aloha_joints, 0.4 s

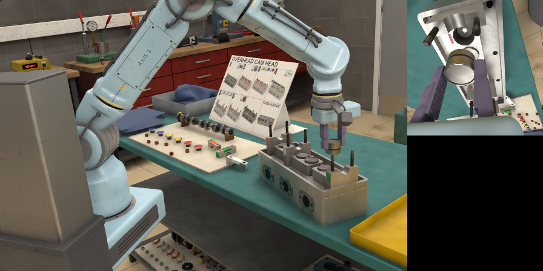R joints 77 37 14 92 -27 62 -119, 265 -510 181, 0 0 -100, -68 74 0, 34. Torso joints 505. Base. Camera -688 -627 535, 87 39 -32, 38 -92 -9
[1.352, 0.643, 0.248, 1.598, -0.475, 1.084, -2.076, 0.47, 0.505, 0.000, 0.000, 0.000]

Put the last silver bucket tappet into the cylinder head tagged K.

[1.348, 0.682, 0.239, 1.627, -0.463, 1.001, -2.039, 0.00, 0.505, 0.000, 0.000, 0.000]
